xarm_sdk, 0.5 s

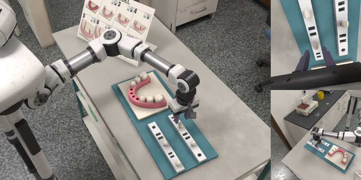R 634 -415 87, 0 0 -100, -95 32 0, 37. Base. Camera -6 -826 1121, 45 48 -76, 72 -70 -1
arm.set_servo_cartesian([633.5, -415.0, 87.2, 179.9, 0.2, -108.5])
arm.set_gripper_position(285)
base.move(0.0, 0.0, 0.0)

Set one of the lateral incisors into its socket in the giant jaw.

arm.set_servo_cartesian([633.4, -416.4, 74.3, 180.1, 0.0, -108.4])
